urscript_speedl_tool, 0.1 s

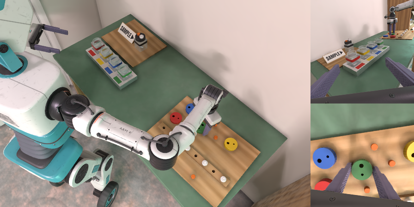R 206 972 493, 0 100 0, 47 0 -88, 60. L -489 878 940, 97 21 -10, -10 0 -100, 128. Base. Camera 996, 0 84 54, 100 0 0

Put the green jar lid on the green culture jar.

speedl(in_tool([0.000, 0.000, 0.000, 0.00, 0.00, 0.00]), a=5) # right
rq_move(147) # right
speedl(in_tool([0.000, 0.000, 0.000, 0.00, 0.00, 0.00]), a=5) # left
rq_move(0) # left
set_base([0.000, 0.000, 0.00])
